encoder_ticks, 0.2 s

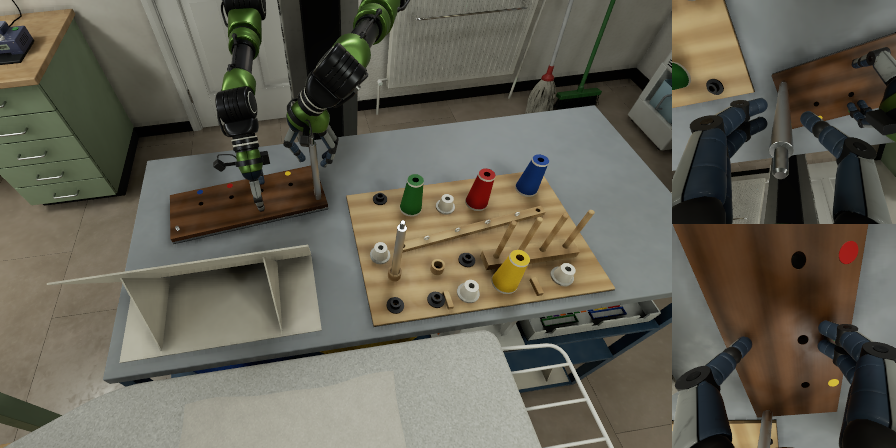R joints 11 -5 88 10 -44 164, 485 -284 38, 0 0 -100, -100 -1 0, 73, tips 0 -45 145, 12 45 146, -12 46 146. L joints -32 28 66 39 -86 102, 525 -137 169, -1 1 -100, -35 -94 -1, 36, tips 0 27 146, 12 -26 147, -12 -26 146. Torso joints 838. Base. Camera 1207 -209 813, -59 10 -80, 21 98 -4
2169,1990,3046,2163,1550,3915,73,0,-45,145,12,45,146,-12,46,146,1685,2368,2797,2490,1066,3204,36,0,27,146,12,-26,147,-12,-26,146,838,0,0,2048

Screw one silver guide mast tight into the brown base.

2168,1989,3037,2164,1562,3914,73,0,-45,146,12,44,146,-12,44,146,1669,2307,2892,2402,1233,3492,37,0,27,145,12,-26,147,-12,-26,146,837,0,0,2048
